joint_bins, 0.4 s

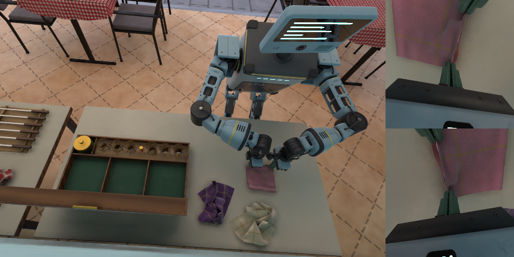R joints 109 24 -86 94 79 -85 -20, 528 -69 32, 5 6 -100, 100 0 5, 2. L joints 113 20 -92 91 82 -81 -19, 531 45 30, 5 -6 -100, -100 0 -5, 2. Torso joints 370. Base. Camera 918 -418 1022, -50 3 -86, -5 100 6

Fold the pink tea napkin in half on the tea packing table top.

135 127 132 122 125 127 123 0 135 126 132 122 126 125 124 11 128 128 128 128
